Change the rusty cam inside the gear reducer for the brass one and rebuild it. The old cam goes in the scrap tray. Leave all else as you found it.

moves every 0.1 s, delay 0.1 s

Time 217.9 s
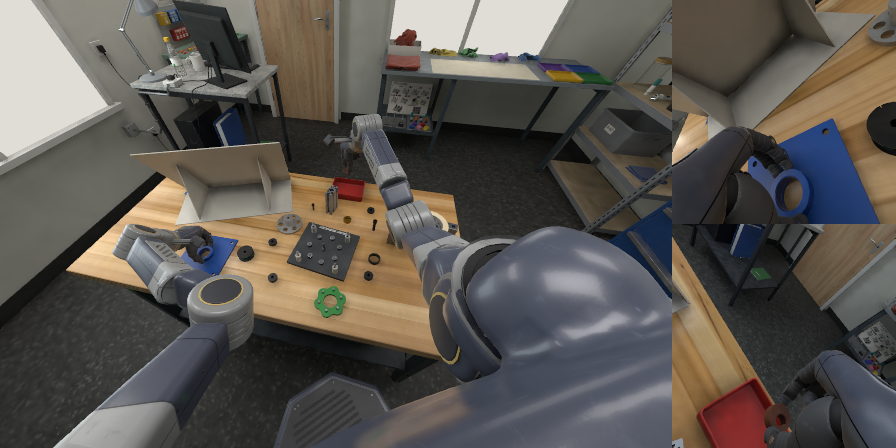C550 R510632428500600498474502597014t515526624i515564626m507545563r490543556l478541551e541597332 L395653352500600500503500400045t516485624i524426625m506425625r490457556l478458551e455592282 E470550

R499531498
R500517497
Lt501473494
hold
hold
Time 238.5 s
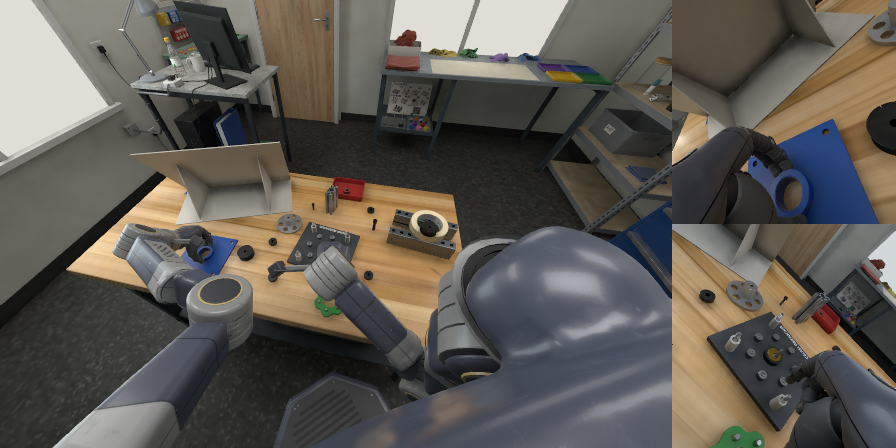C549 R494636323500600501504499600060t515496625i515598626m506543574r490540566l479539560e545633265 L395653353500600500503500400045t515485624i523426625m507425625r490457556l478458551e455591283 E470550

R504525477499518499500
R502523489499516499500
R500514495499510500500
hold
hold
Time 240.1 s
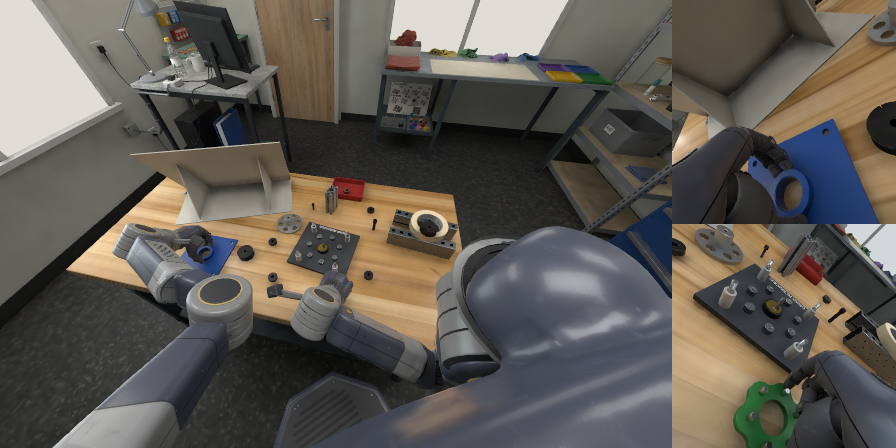C549 R495652314500600500530500595046t515505625i515588626m506543574r490540566l479539560e555632264 L395653352500600500503500400045t515485624i524426625m506425625r490457556l478458551e455591283 E470550

Rt500499500i500501500
Rt500504500i500495500l500500499
Rt501510500i501489500m500500497r500500497l501500497
Rt501515500i501485500
Ri501487500m500500497r500500497
Rt501516499i501486499m500500497r500500497l501500498
Rm500500497l501500498
Rt500515499m500500497r500500497l500500498
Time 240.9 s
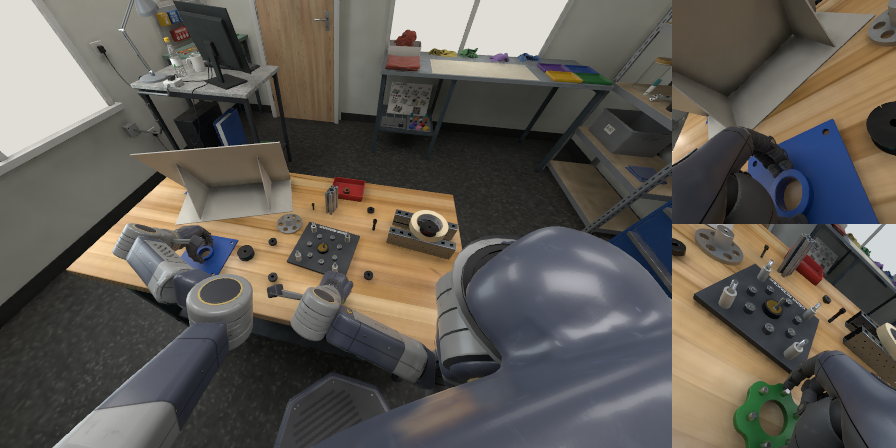C549 R495652314500600500530500595043t515507625i515586626m506544569r490540562l479539556e555632264 L395653353500600500503500400045t515485624i524426625m506425625r490457556l478458551e455591283 E470550

Rm500500497r500500497l500500498
hold
Rm500500497r500501497l500501498
hold
hold
R500491499m500501498r500501499l500501499
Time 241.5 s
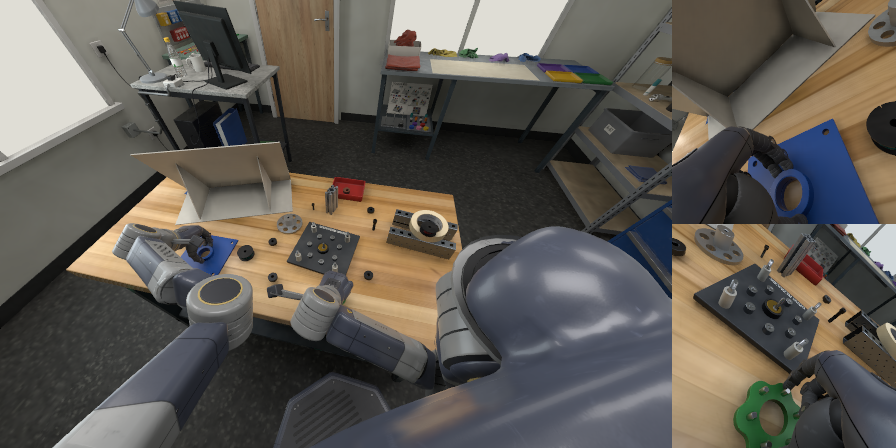C549 R495652314500600500530500595043t515507625i515587625m506544564r490541557l479540553e555632264 L395653352500600500503500400045t515485624i524426625m506425625r490457556l478458551e455591283 E470550

R500482500
R500474503
R499468508500501500500m500501500r499501499l500501499
R496465521
R494468535
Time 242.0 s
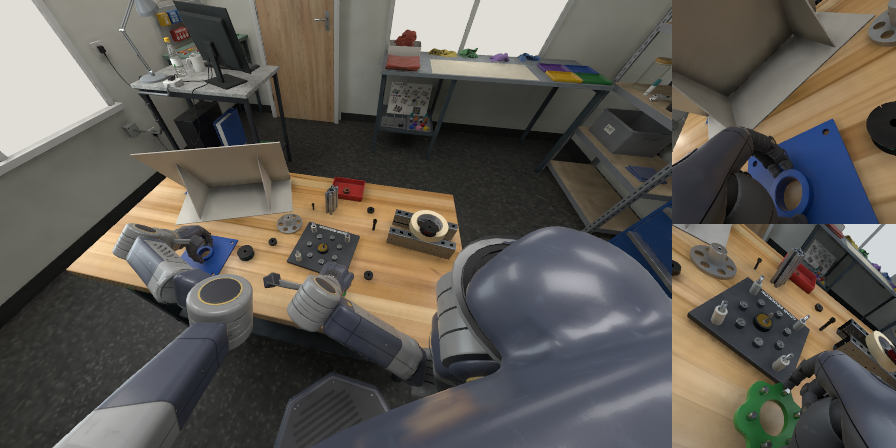C549 R495642316500600500531500595044t515507625i515587625m506545563r490542556l478541551e547633265 L395653353500600500503500400045t515485624i524426625m506425625r490457556l478458551e454591283 E470550

R492479548
R491490555501501500500
R492498556e462492517
R493505553501501500500
R494515541
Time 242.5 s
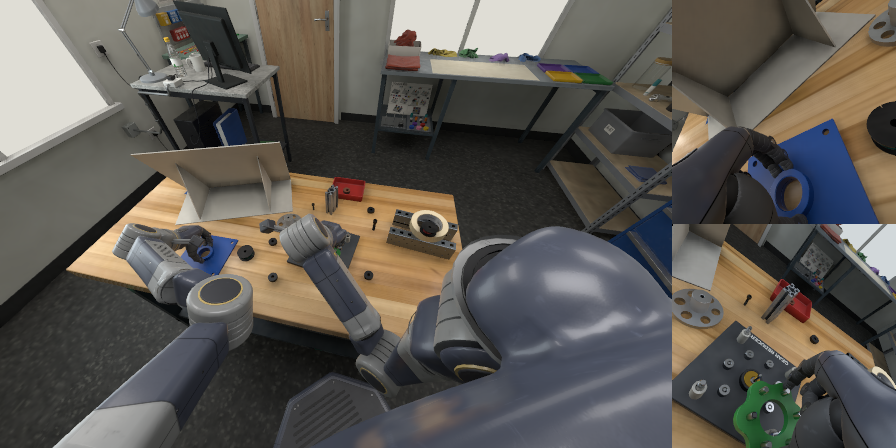C549 R491632342500600499532501595044t515507625i515587625m506545563r490542556l478542551e523631273 L395653352500600500503500400045t515485624i524426625m506425625r490457556l478458551e455591283 E470550

R495522528
R497524514
R499522503
R500514498
hold
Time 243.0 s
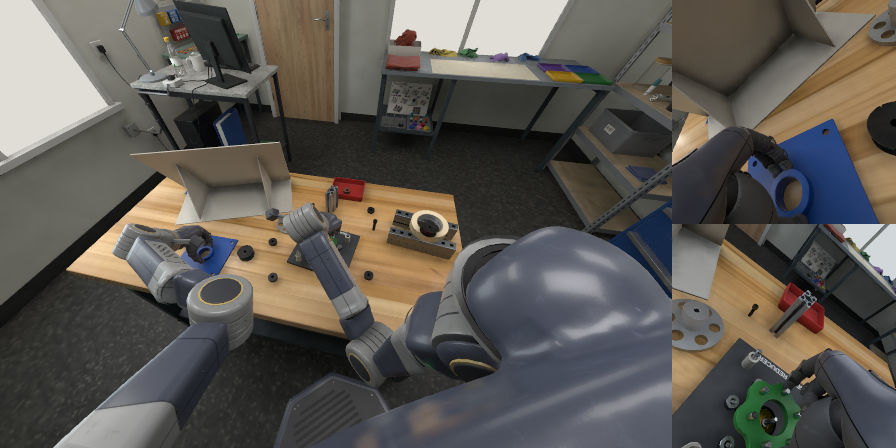C549 R489643356500600499533501594044t515507625i515587625m506545563r490542556l478542551e520631275 L395653352500600500503500400045t515485624i524426625m506425625r490457556l478458551e455591282 E470550

hold
R500499499
hold
R500501499
R500503499
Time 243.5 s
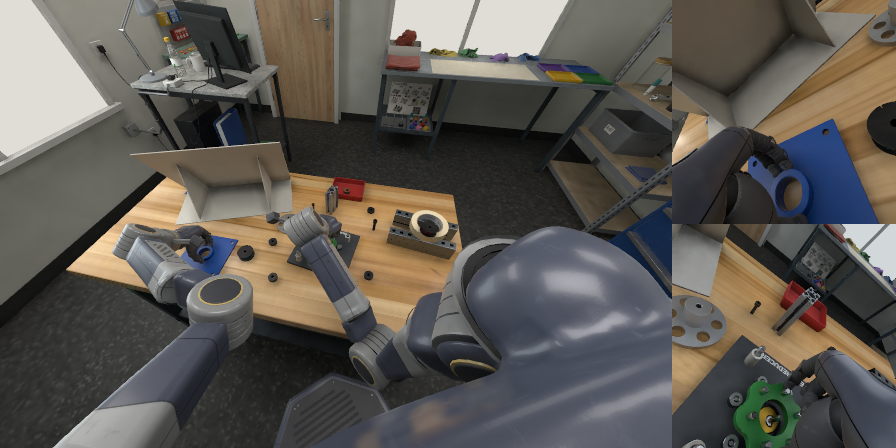C549 R489644356500600500533500594044t515507625i515587625m506545563r490542556l478542551e521631275 L395653352500600500503500400045t515485624i524426625m506425625r490457556l478458551e455591283 E470550

R500505499
R500508499500501500500
R501508499
R501506499
R500503499
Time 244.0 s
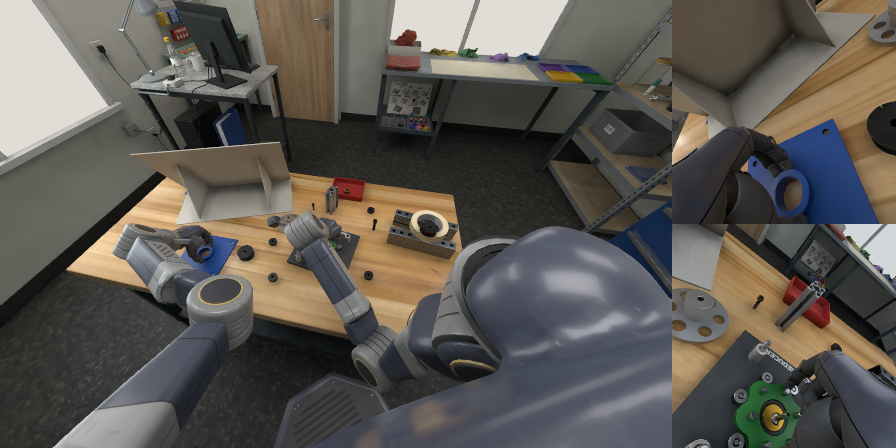C549 R489648356500600500534500594044t515507625i515587625m506545563r490542556l478542551e523631274 L395653352500600500503500400045t515485624i524426625m506425625r490457556l478458551e455591283 E470550

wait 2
Rt501511500i500489500r500501500
Rt500504500i500496500
R500498499t500499500i500501500r500499500
R501497499t500498500i500502500r500499500
R501489499t500497500i500503500
R500481499t500496500i500504500
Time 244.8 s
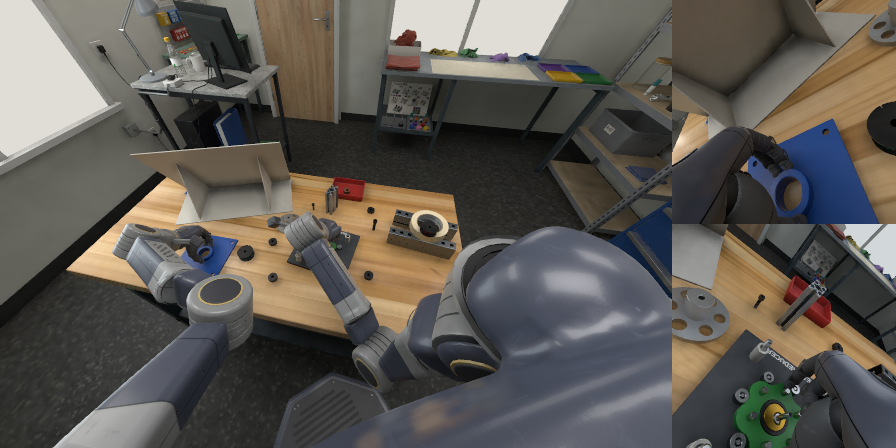C549 R489648356500600500534500594047t515505624i515589625m506545563r490542556l478542551e523631274 L395653352500600500503500400045t515485624i524426625m506425625r490457556l478458551e455591283 E470550

R500482499t500490500i500510500m500499505r500499502l501498503 Lt503473494
R501489499m500498507r500499506l500499503
R501494499t500494500m500498507l501498506
Rm500500506l500499504
Rm500500504r500500502l500500503
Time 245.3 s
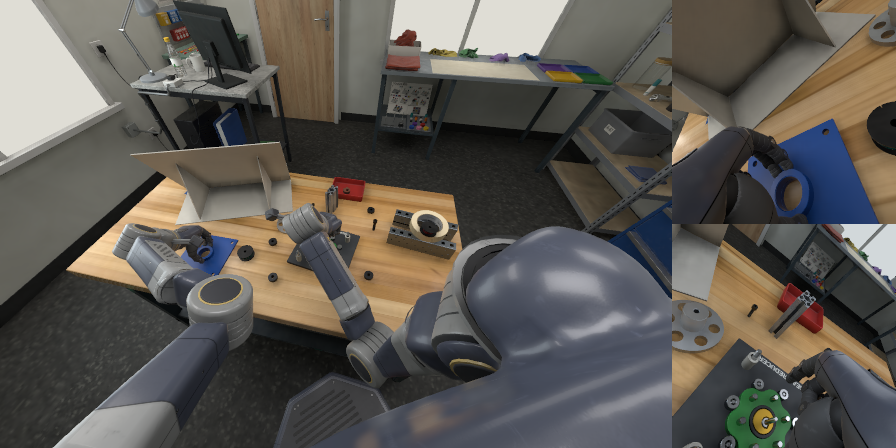C549 R489641356500600500534500594062t515495625i515599625m506543569r490540561l478540554e520631276 L395653352500600500503500400045t515485624i524426625m506425625r490457556l478458551e455591283 E470550

Rm500500503r500500502l500500502
hold
Rt500499500i501501500m500500505
Rt500497500i504503500m499505523r500499501
Rt500495499i507505500m498528544r500500502l501500501
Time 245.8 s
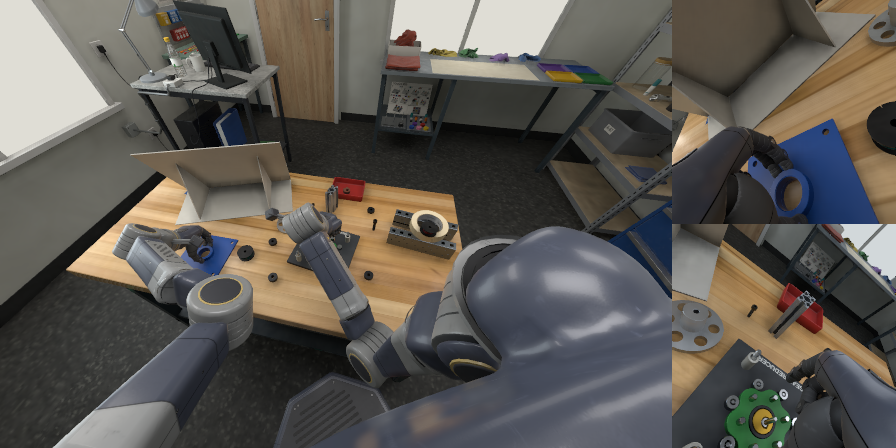C549 R489641356500600500534500594063t515493625i516600625m507543577r490541564l478540558e520631276 L395653352500600500503500400045t515485624i524426625m506425625r490457556l478458551e455591283 E470550

Rt501495499i507505499m498552543r500500502
Rm500551525
Rt500498499m503534506
Rm502517501
Rm501508500
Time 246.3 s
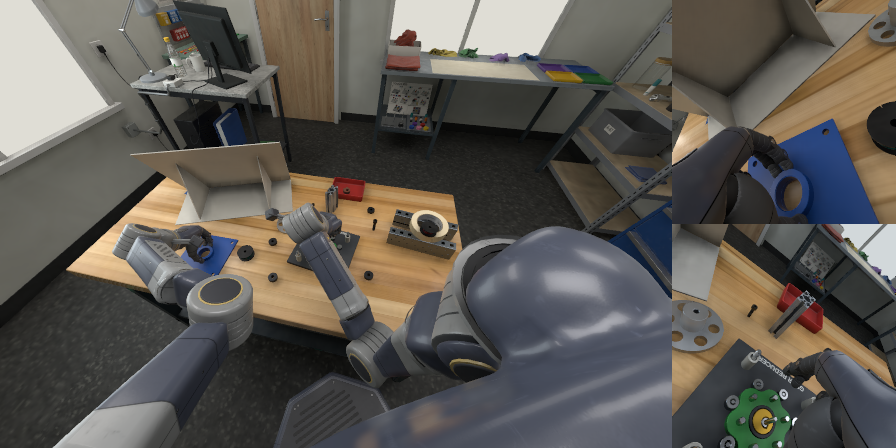C549 R489641356500600500534500594096t515488623i523606624m506600625r490540566l479540559e520631276 L395653352500600500503500400045t515485624i524426625m506425625r490457556l478458551e455591283 E470550

hold
hold
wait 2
R497493502500491500500t500510502i500496501m500495500
R493487506500483500500t500518502i500488501m500488500
R486488513500481500500i500487501m500488500
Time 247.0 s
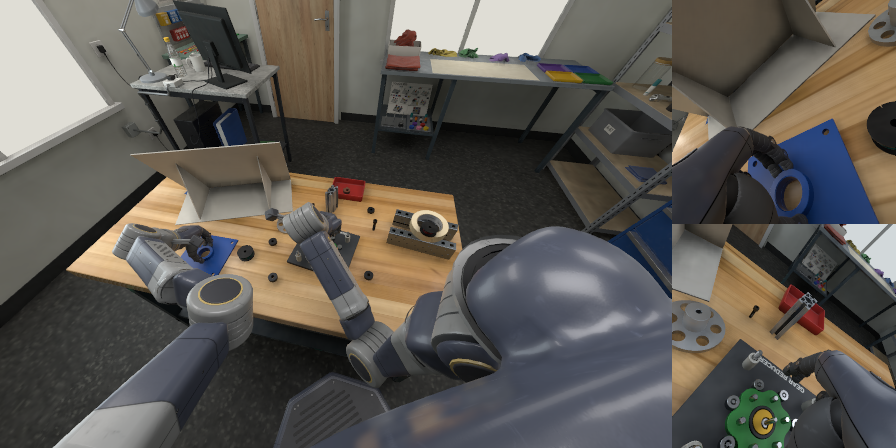C549 R488640356500600500528500596096t515490623i523605625m506605625r490540566l479540559e520630276 L395653352500600500503500400045t515485624i524426625m506425625r490457556l478458551e455591283 E470550

R478491520500480500500t500512500i501489500m500488500
R471495527500480500500t500509500i501489500m500488500
R466498531501481500500i500490500m500489500
R462500534501481500500t500506500i500499500m500499500
R462501535501480501500t500502500i500498500m500498500
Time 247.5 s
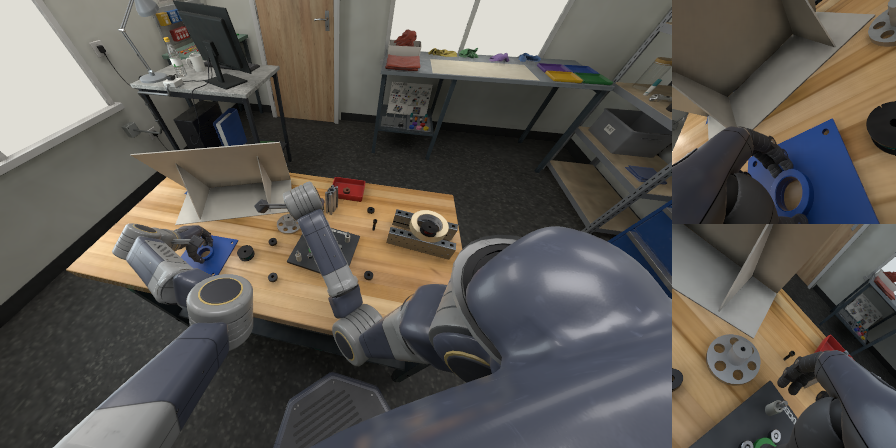C549 R475637369501600499492501600059t515511625i524584626m506585625r490540566l479540559e511626285 L395653352500600500503500400045t516485624i524426625m506425625r490457556l478458551e455591283 E470550

R466504531501480501500t500501500i500498500m500498500
R473508525501481501500t500506499i500494499m500494499r500500498l500500498
R482513516500482501500t500501500i500500499m500499500r500500501l500499500
R490516509500484501500t500498500i500499500m500500501r500500501
R496511503501490501500i500501500
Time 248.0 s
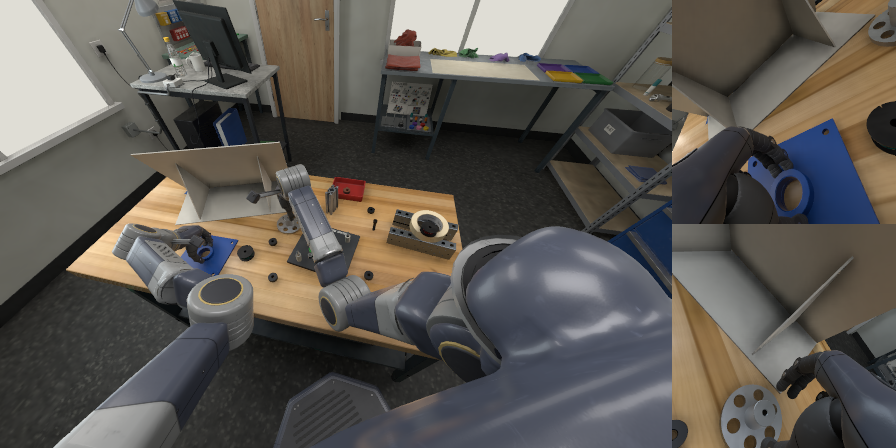C549 R459640384501600499456501590049t515516624i524581625m506581625r490540565l479539558e505618298 L395653352500600500503500400045t516485624i524426625m506425625r490457556l478458551e455591282 E470550

hold
Rm500499499
hold
Rt500504500i500496501m500495500
R501503499t500505500i500495500
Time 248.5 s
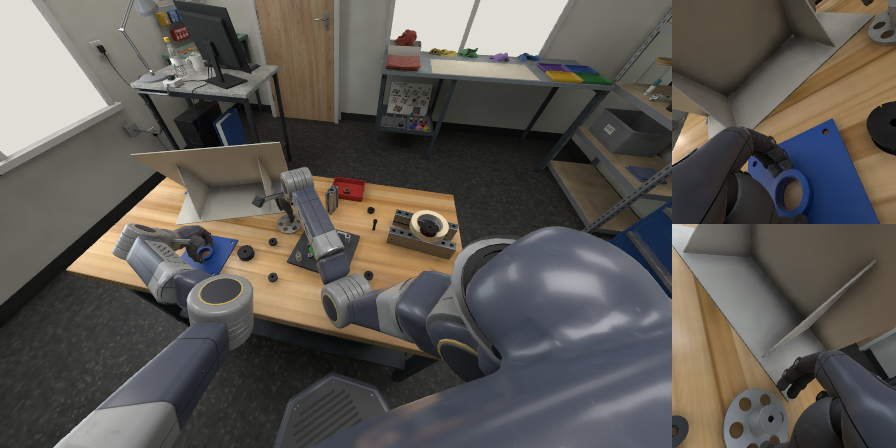C549 R458643385500600500449500586054t515513624i524581625m506581625r490540566l479539559e506618298 L395653352500600500503500400045t516485624i524426625m506425625r490457556l478458551e455591282 E470550

R501507498t500505500i500495500m500495500
R501510498t500504500i500495500m500495500
R500511498t500504500i500495500m500495500
R500511499t500504500i500495500m500495500
R500510499t500504500i500495500m500495500
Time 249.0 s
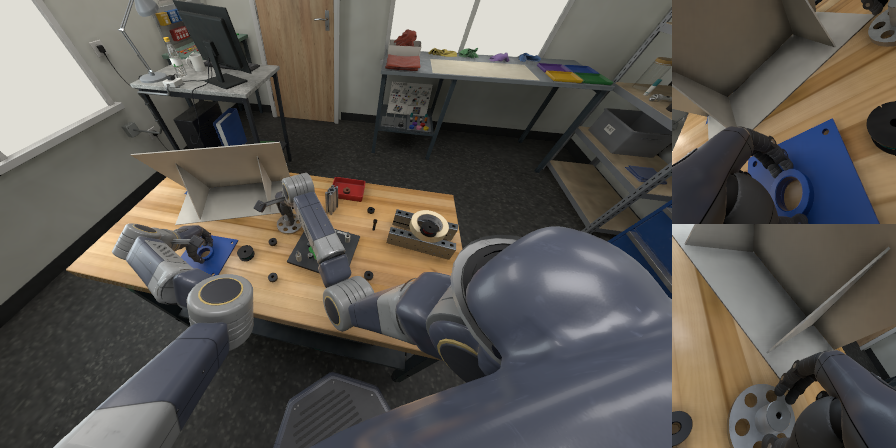C549 R458648385500600500449500586038t515519625i524573625m506572625r490540566l479539559e507619297 L395653352500600500503500400045t516485624i524426625m506425625r490457556l478458551e455591282 E470550

R501505499t500505500i500495500m500495500
Rt500505500i500495500m500495500
Rt500505500i500495500m500495500
R500499499t500502500i500495500m500500499
Rt500505499i500498500m500497499 Lt501473494
Rt501514496i499495498m500493497r500500498l500501499
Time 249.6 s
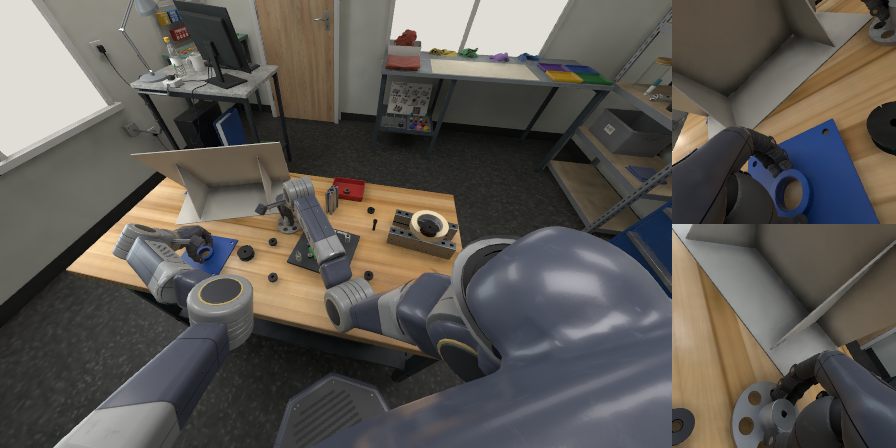C549 R458650385500600500449500586027t515524625i524566626m506567625r490540566l479539559e508620297 L395653352500600500503500400045t516485624i524426625m506425625r490457556l478458551e455591282 E470550

Rt502521493i498492497m500489496r500500497l501500497
Rt501517495i499493498m500492497l501501497
R500498499t501517496i499492498m500491497r500500497
R501491499r500500497l501501498
R501482498m499490497l500500498
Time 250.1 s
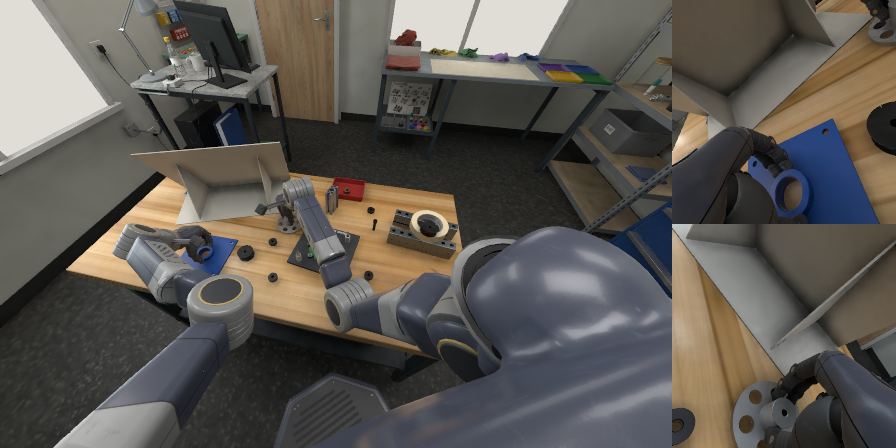C549 R458650385500600500449500586025t515526624i524566625m506566625r490540562l479540556e508620297 L395653352500600500503500400045t515485624i524426625m506425625r490457556l478458551e455591282 E470550

R504474496t501518495i498491498r500500497l500500498
R509469491t502520494i498491497l500500498e494497500
R517469483t502522493i498489497m500489496r500501497l500501498
R526472475t502523493m500488496l500501498
R535481467r500501498
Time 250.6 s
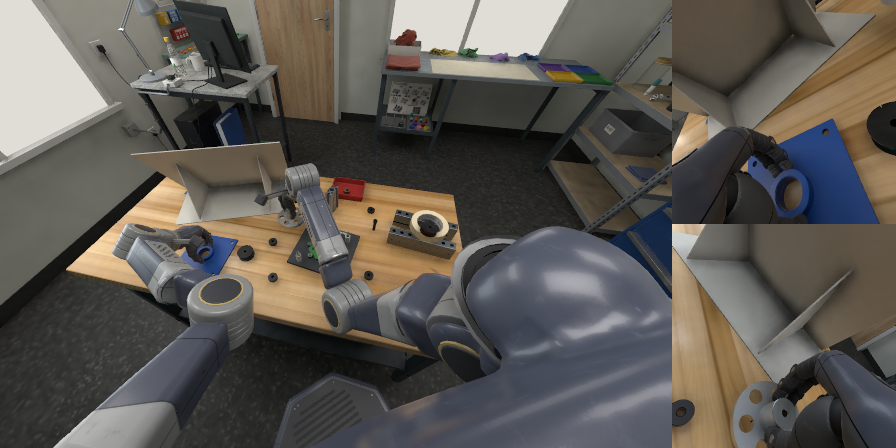C549 R463636380499600500449499586024t516527624i523566625m506566626r490541558l479540553e507620296 L395653352500600500503500400045t515485624i524426625m506425625r490457556l478458551e455591282 E470550

R539489463r500501498l500501499
R539495463499500499500
R536498465
R531502470t501522493m500488495r499502499
R526506475
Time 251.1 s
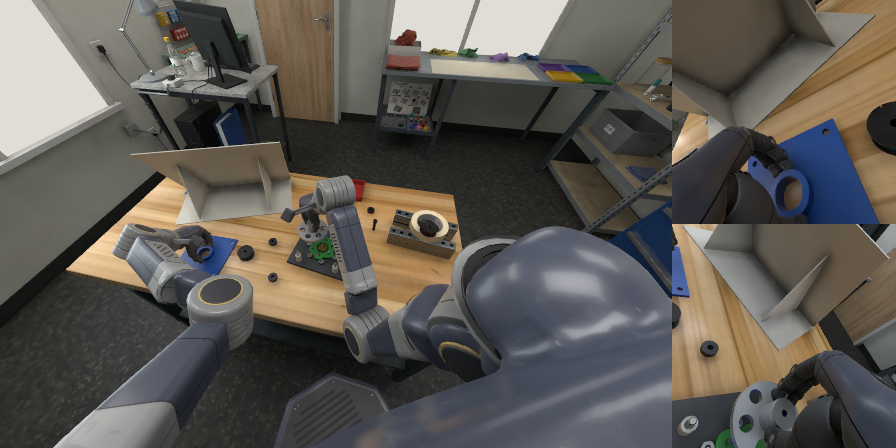C549 R483632361500600501449499586024t516527624i523565625m506566626r490542556l478542551e518628285 L395653352500600500503500400045t515485624i524426625m506425625r490457556l478458551e455591283 E470550

R517510483
R509512491
R504508496
hold
hold
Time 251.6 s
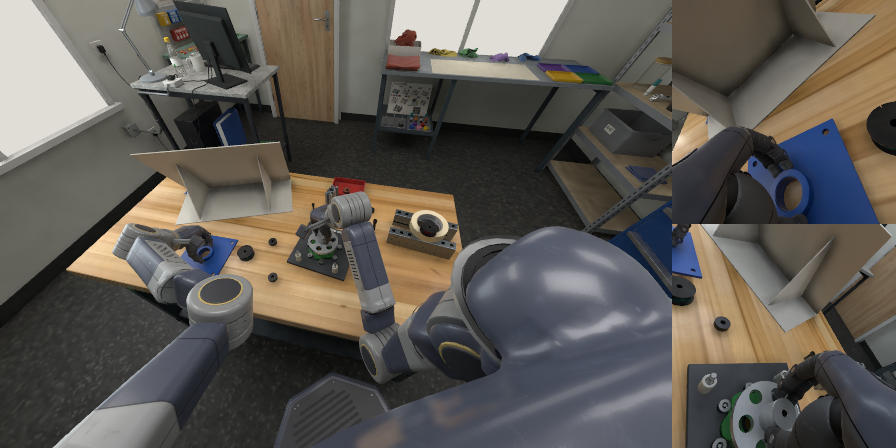C549 R490636355500600500449500586024t516527624i523565625m506566626r490543556l478542551e526632277 L395653352500600500503500400045t515485624i524426625m506425625r490457556l478458551e455591283 E470550

hold
R500500499500498500500
R500502499500497500500
R501505499500498500500
R501508499
R500508499
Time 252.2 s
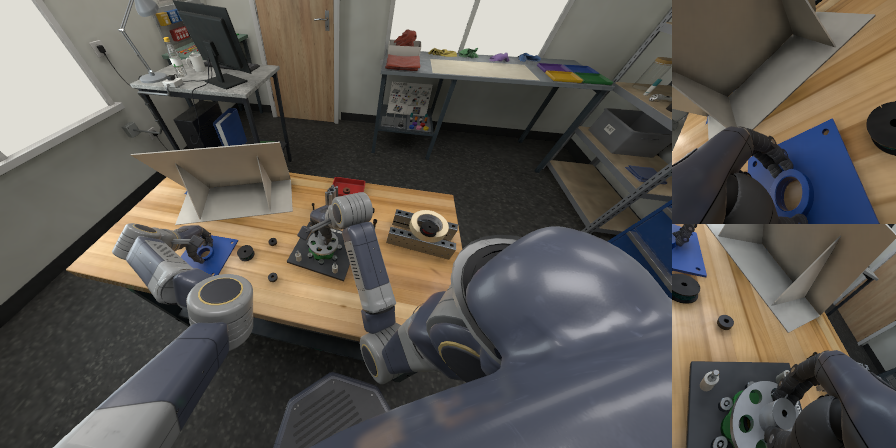C549 R490638355500600500446500584024t516527624i523565625m506566626r490543556l478542551e527632276 L395653352500600500503500400045t515485624i524426625m506425625r490457556l478458551e455591283 E470550

R500508499
R500507499t500522493
R500506499
R500505499
R500504498
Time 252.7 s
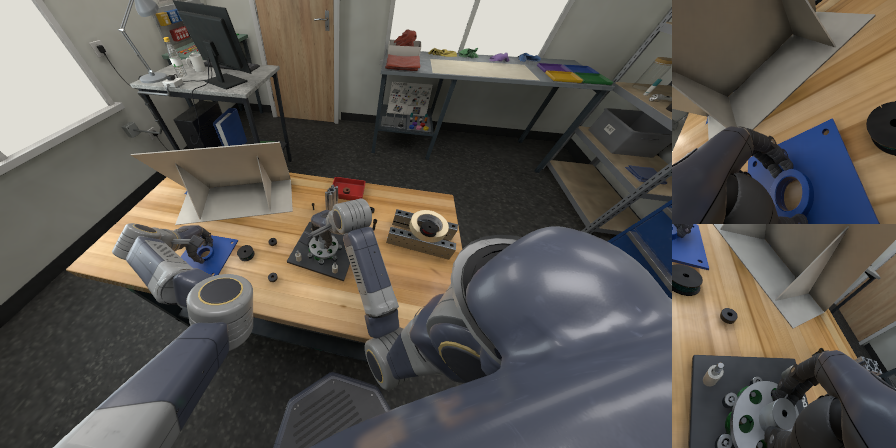C549 R490643356500600500446500584024t515527624i523565625m506566626r490543556l478542551e529633274 L395653352500600500503500400045t515485624i524426625m506425625r490457556l478458551e455591283 E470550

R500502499
R500500499
hold
hold
Rt500512497i500495498m500494498 L500493499
R500499499t500501500i500499500m500499500 L500486499
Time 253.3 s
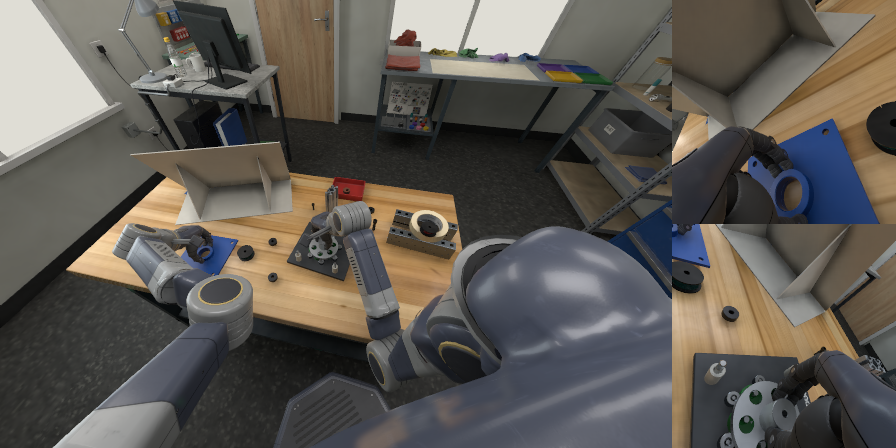C549 R490644356500600500446500584024t515526624i523565625m506565626r490543556l478542551e530633274 L395653352500600500503500400045t515485624i524426625m506425625r490457556l478458551e455591283 E470550

Rt500499500i500502500m500502500 L500479499
R501498499t500498500i499503500m500503500 L503476499
R501494498t500497500i500504500m500504500 L514474500500501500500e513489503
R501488499t500493500i500508500m500508500r500499502l500499502 L528474500500502500500e523491500
R501483499t500489500i500513500m500513500r501497503l500500503 L543481500500502500500e533496495
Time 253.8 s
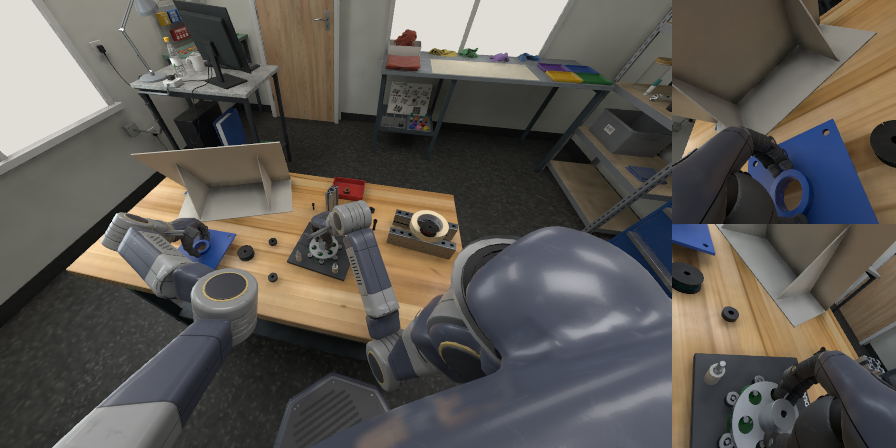C549 R490643355500600500446500584031t515523625i523568625m506569626r490543556l478542551e530633274 L397643352500600500503500400045t515485624i524426625m506425625r490457556l478458551e459588284 E470550

R503479500500499500500r500499505l500499504 L553487501500503500500e538499490
R514476503500495500500i500506500r500499503 L557491501e539500486
R527475508500492500500l501497504 L557492500499502500500e537500484
R541480512500491500500r500499505l501498503 L557493500500503500500e535500482
R551486515500491500500l501499503 L557492501500503500500e532500481
